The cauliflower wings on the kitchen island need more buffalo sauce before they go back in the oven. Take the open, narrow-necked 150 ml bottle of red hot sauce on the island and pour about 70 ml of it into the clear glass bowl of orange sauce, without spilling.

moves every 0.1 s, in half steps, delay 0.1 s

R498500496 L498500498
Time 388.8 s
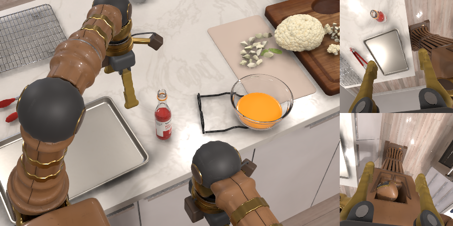C552 R514714347500600500545500411100e538663276 L469710430499600499545500411100e449640356

L496506506502502496500
L496518518502506490500
L496534532504510482500
L496548546506514474500e492496578
L498556556508516466500e486498588
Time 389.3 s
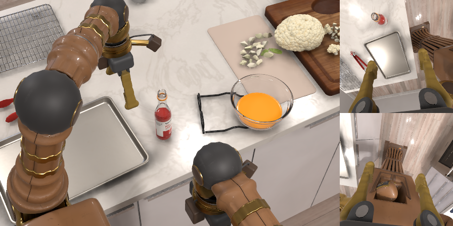C552 R514714346500600500545500411100e538663276 L469715433504600500542498409100e448639359

L500558558508518462500e480500596
L502562560510520458500e476504604
L502564558510520458500e472510610
L502564554512520458500e468516614
L504564548510520458500e466524616
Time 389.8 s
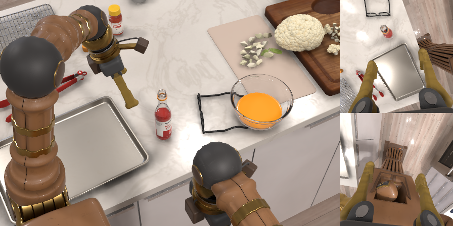C552 R514714347500600500545500411100e538663276 L470729445530595501528493404100e439638376

L506560542510522458500e464532616
L506558538510522456500e464540616
R496498500 L506554534512520456500e464546612
L508550530512520458500e464552610
L508548524512520458500e464558606
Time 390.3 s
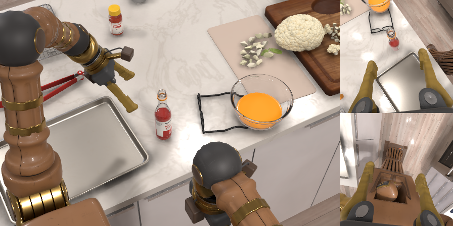C552 R514714347500600500545500411100e538663276 L472742454557582500510493401100e428643396

L508546520510520458500e464566604
L508544512510520460500e470570594
L508540508508518464500e484568584
L508534502508514472500e500558570
L506532500504510482500
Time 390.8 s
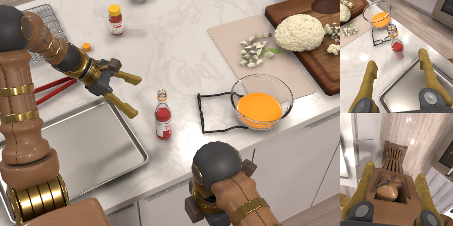C552 R514714347500600500545500411100e538663276 L475752457577564495495498400100e417654414

L502526498502506490500e522536544
hold
hold
hold
hold
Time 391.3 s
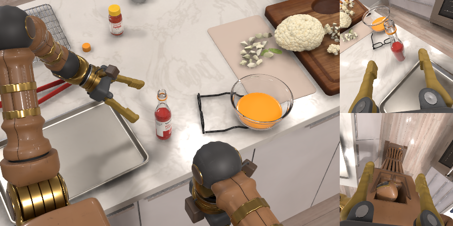C552 R514714347500600500545500411100e538663276 L476756457581559493491500400100e416660420

hold
hold
hold
L494498498
hold
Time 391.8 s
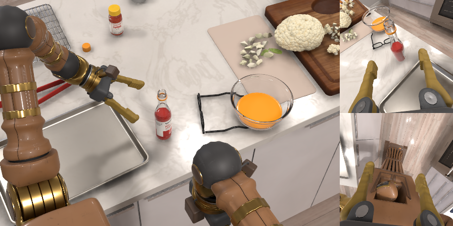C552 R514714347500600500545500411100e538663276 L476756457581559493491500400100e416660420

L494498498
hold
hold
L506512496e534516520
L516526494e552524530
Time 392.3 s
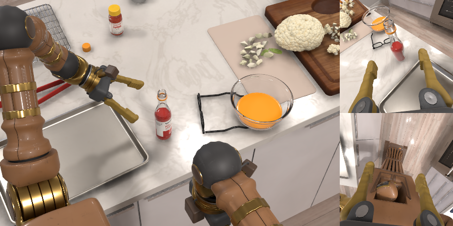C552 R514714347500600500545500411100e538663276 L475756457581559493491500400100e416660420

L530544492e572532538
L540552490e572540544
L550556490
L554552490
L552542492
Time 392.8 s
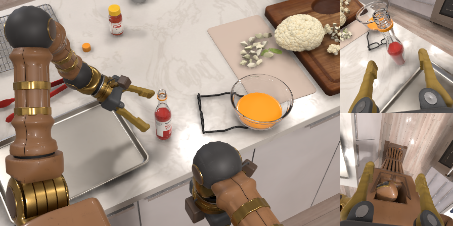C552 R514714347500600500545500411100e538663276 L483765456581559492491500400100e424664425

L546532494
L538520494
L528512496e536524516
hold
hold
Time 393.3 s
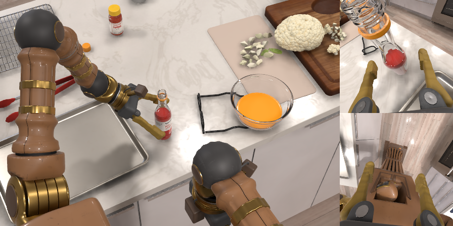C552 R514714347500600500545500411100e538663276 L493771455581559493491500400100e427670430

hold
L496498498500500500460
L496498498500500500460
L496498498500500500460
L496498498502500500460
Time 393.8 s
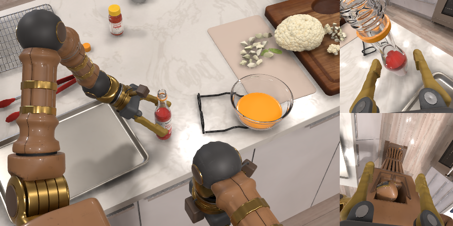C552 R514714347500600500545500411100e538663276 L493771455581559493491500400069e428670430

L496498498502500500460
L496498498500500500490
L496496498500500500490
L496484498500500500490
L496468498
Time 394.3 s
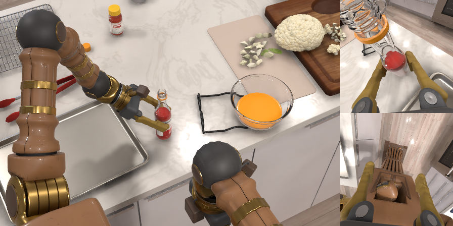C552 R514714347500600500545500411100e538663276 L493771455581559493491500400043e428670430

L496446498
L496434498
L496434498
L496444498
L496462498e532488488
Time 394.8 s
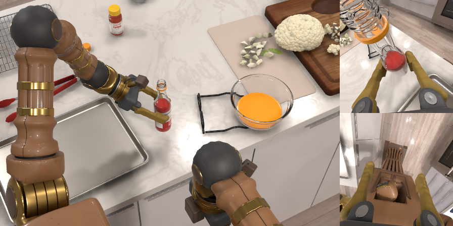C552 R514714347500600500545500411100e538663276 L493761455581559493492500400043e428663424

hold
hold
hold
hold
L508488494494500500500
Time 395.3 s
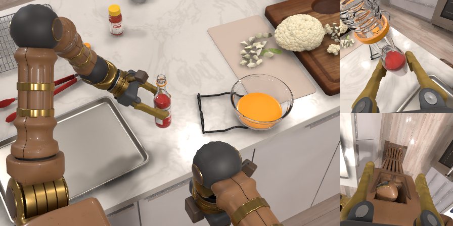C552 R514714347500600500545500411100e538663276 L493758455581559493491500400043e429660421

L522478490484500502500
L546468484472500502500
L566466478464500504500
L586470472458500504500
L598474470454500504500e602532508
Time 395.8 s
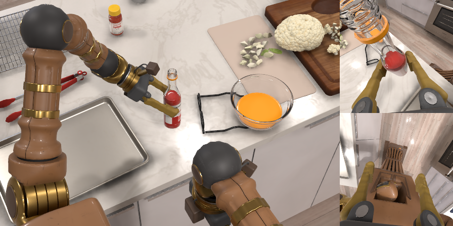C552 R514714347500600500545500411100e538663276 L501753453580558484492484402043e434659420

L604478468452500504500
L604482468450500504500
L602484468450500502500
L600488468450500502500
L598490470450500502500e592574520
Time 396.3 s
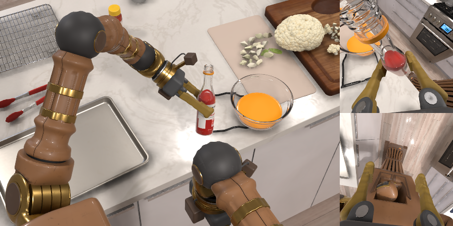C552 R514714347500600500545500411100e538663276 L523750447578552464492451413043e449663421

L594490472450500504500
L588492474450498504500
L580496476450498504500
L572496478450498504500
L566496482450498504500
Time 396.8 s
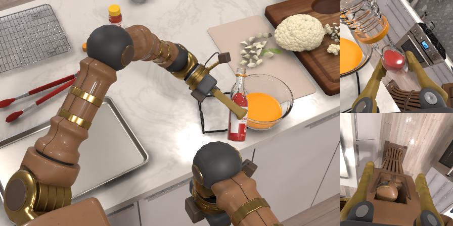C552 R514714347500600500545500411100e538663276 L543749442576538448494424436043e462674423

L558496484452498502500
L550496484456498502500
L538496488462498502500
L526496490470500502500
L514498494
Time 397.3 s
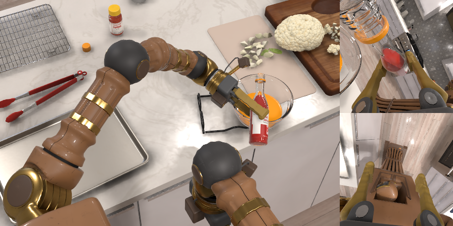C552 R514714347500600500545500411100e538663276 L554749439576522438497407463043e469687427

L504498494490500500500
hold
hold
hold
hold
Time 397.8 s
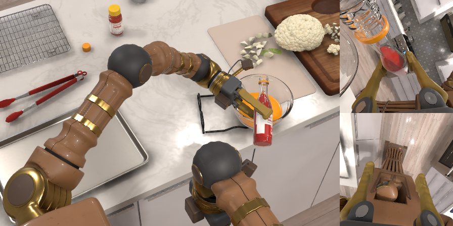C552 R514714347500600500545500411100e538663276 L556749438575518437497405469043e470691427

hold
hold
hold
hold
hold
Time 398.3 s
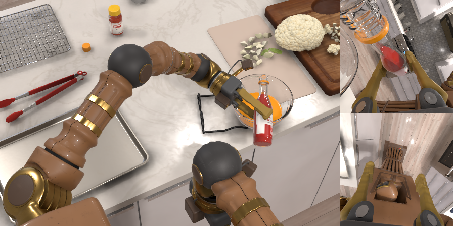C552 R514714347500600500545500411100e538663276 L556749438575518437497405469043e470691427

L494498494490500502500
L494500492478500502500
L492502490470498502500
L494500492470498502500
L492496492474498502500
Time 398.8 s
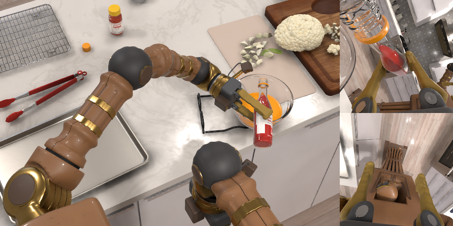C552 R514714347500600500545500411100e538663276 L556750437575512435498402480043e470693428

L494492494480500502500
L494492496486500502500
L494492496488500500500
L494492496492500500500e526544494
L494494496492500500500
